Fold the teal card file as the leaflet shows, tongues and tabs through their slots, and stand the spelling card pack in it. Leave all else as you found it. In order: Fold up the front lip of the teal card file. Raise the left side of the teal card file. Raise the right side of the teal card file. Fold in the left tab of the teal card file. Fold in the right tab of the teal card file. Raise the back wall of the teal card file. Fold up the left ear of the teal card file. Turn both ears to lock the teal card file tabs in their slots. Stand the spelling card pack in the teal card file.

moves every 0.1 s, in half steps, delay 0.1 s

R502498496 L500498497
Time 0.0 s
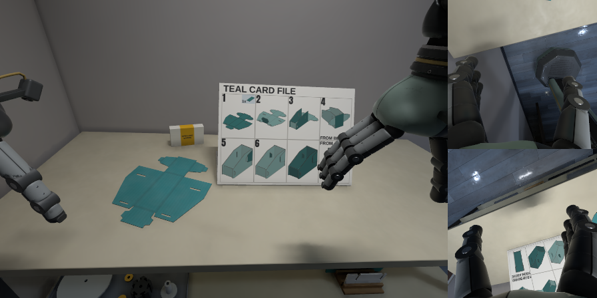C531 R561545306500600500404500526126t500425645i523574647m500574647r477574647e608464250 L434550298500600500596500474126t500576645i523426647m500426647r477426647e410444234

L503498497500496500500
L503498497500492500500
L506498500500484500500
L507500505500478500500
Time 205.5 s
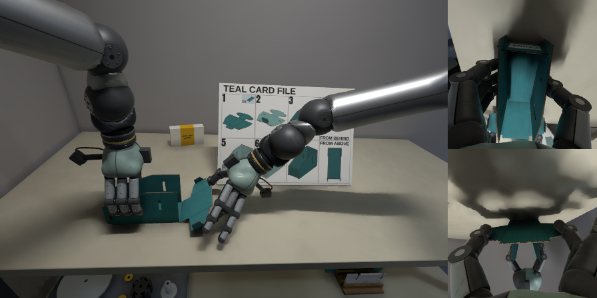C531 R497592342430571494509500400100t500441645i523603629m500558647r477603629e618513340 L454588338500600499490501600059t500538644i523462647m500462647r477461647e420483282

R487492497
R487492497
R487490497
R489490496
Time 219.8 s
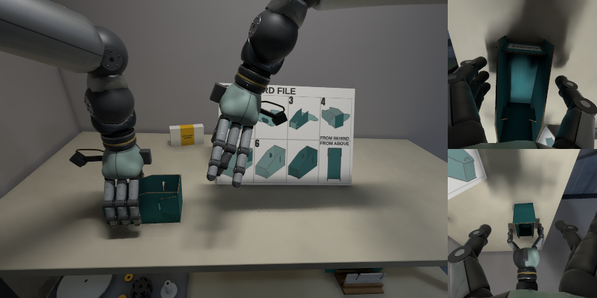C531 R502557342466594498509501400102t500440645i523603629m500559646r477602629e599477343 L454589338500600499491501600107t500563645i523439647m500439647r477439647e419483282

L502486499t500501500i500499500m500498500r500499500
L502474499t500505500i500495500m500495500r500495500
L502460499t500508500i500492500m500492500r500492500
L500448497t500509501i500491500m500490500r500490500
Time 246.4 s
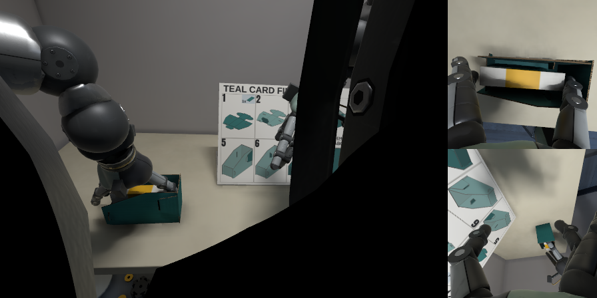C531 R538557350467594508480501402102t500440645i523603629m500559646r477602629e631478322 L458583337496591542600500509126t500575645i523413641m500423645r477410638e403493268

Li500497498m500498500
Li500497498m500499500r500499500
Li500497498m500499500r500498499
Li500497498r500498499
Li500497498
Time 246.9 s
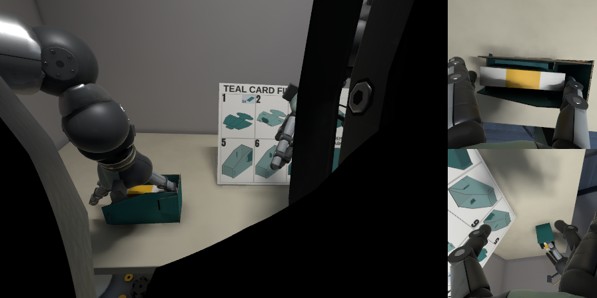C531 R538557350467594508480501402102t500440645i523603629m500559646r477602629e631478322 L458583337496591542600500509126t500575645i523409638m500420644r477406636e403493268

Li500497498
L502494499i500497498
L502490499i500497498
L502488499i500497498
L503486497i500497497
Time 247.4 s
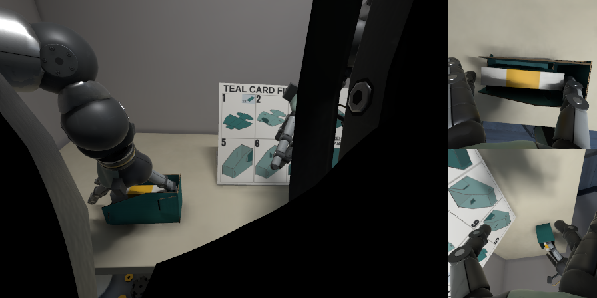C531 R538557350467594508480501402102t500440645i523603629m500559646r477602629e631478322 L458582337496591542600500509126t500575645i523406636m500420644r477406636e403493268

L503486497i500497497
L502486499
L502488499i500501501
L503488497
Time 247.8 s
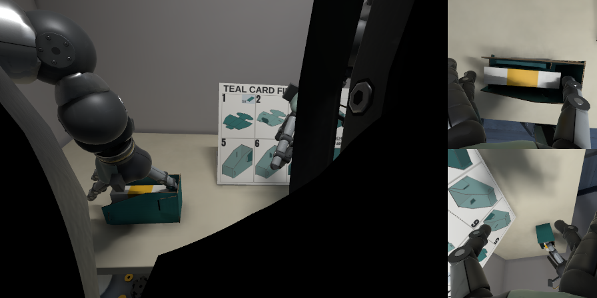C531 R538557350467594508480501402102t500440645i523603629m500559646r477602629e631478322 L458579337496591542600500509126t500575645i523403634m500420644r477406636e403492267

L502486496
L500486497i500501500
L503486497i500500499
L503486497i500500499
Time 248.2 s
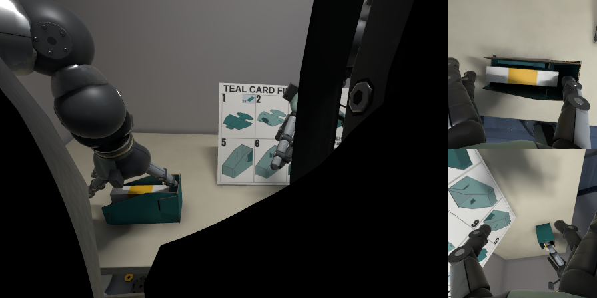C531 R538557349467594508480501402102t500440645i523603629m500559646r477602629e631478322 L458577337496591542600500509126t500575645i523406636m500420644r477406636e403492267

L503486497
L502488496
L502488496i500501501
L502488496
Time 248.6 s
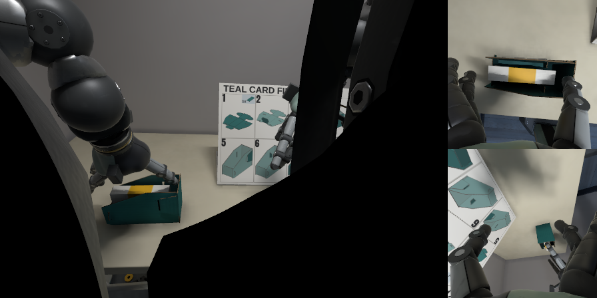C531 R538557350467594508480501402102t500440645i523603629m500559646r477602629e631478322 L459574337496591542600500509126t500575645i523406635m500420644r477406636e403491266

L503486497
L503486497i500499500
L503486497i500499500
L503488497
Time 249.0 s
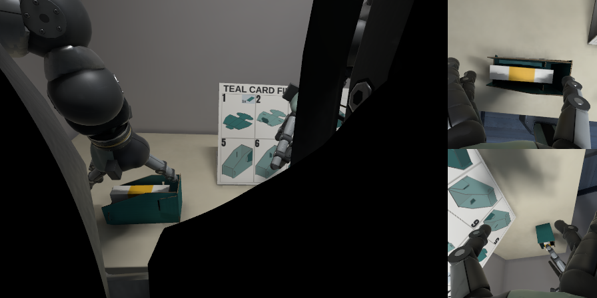C531 R538557350467594508480501402102t500440645i523603629m500559646r477602629e631478322 L459572337496591542600500509126t500575645i523405635m500420644r477406636e403491266

hold
hold
hold
L500490500
L501480502
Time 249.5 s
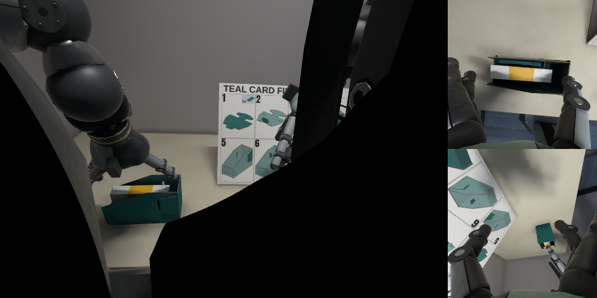C531 R538557350467594508480501402102t500440645i523603629m500559646r477602629e631478322 L459571337496591542600500509126t500575645i523405636m500420644r477406636e403490266

L501468502
L501458502
L500452506497500500500
L499448511492500499500
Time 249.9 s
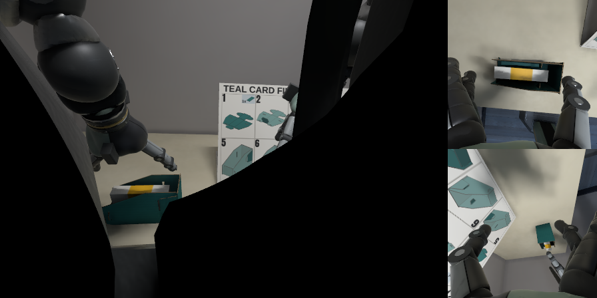C531 R538557349467594508480501402102t500440645i523603629m500559646r477602629e631478322 L458563338497591541600500509126t500575645i523405636m500420644r477406636e403488266

L494448515486500499500e512466524
L490448516484500500500
L489448515484500500500e515456521
L489448512483500499500e517452517
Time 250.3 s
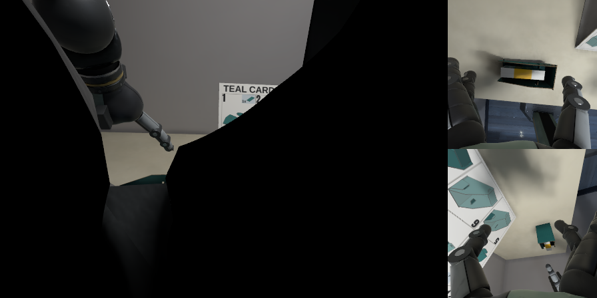C531 R538557350467594508480501402102t500440645i523603629m500559646r477602629e631478322 L456552341497595531600500509126t500575645i523405636m500420644r477406636e406480270

L491452511486500499500e517454517
L493458511489500499500
L495468512492500499500e518464519
L499480508493500501500
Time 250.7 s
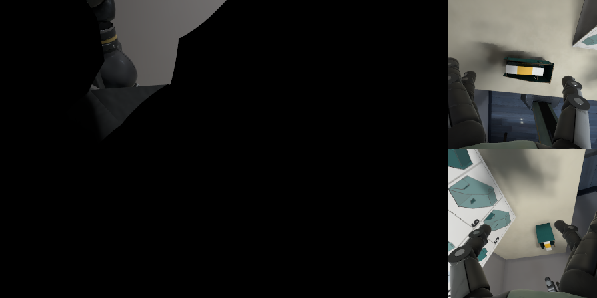C531 R538557349467594508480501402102t500440645i523603629m500559646r477602629e631478322 L454543344499598522600499509126t500575645i523405636m500420644r477406636e409472273

hold
L502494499
hold
hold
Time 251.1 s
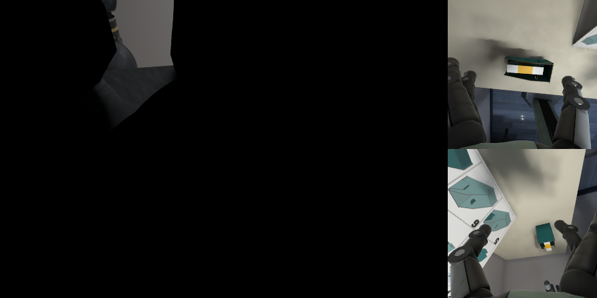C531 R538557349467594508480501402102t500440645i523603629m500559646r477602629e631478322 L454542344498598520600500509126t500575645i523405636m500420644r477406636e410470274

hold
hold
hold
hold
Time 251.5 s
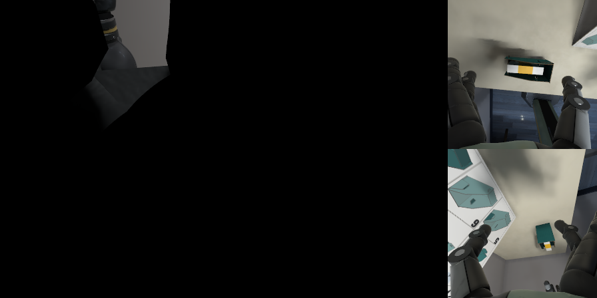C531 R538557350467594508480501402102t500440645i523603629m500559646r477602629e631478322 L454542345498598521600500509126t500575645i523405636m500420644r477406636e410470274

hold
hold
hold
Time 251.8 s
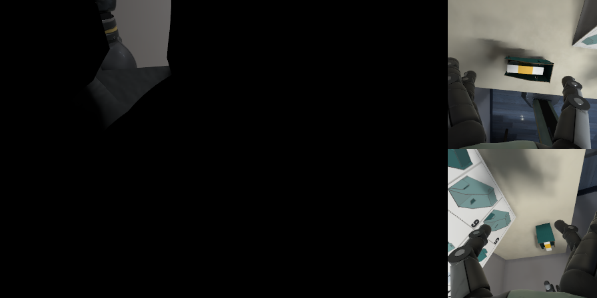C531 R538557350467594508480501402102t500440645i523603629m500559646r477602629e631478322 L454542344498598521600500509126t500575645i523405636m500420644r477406636e410470274

hold
hold
hold
hold
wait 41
done
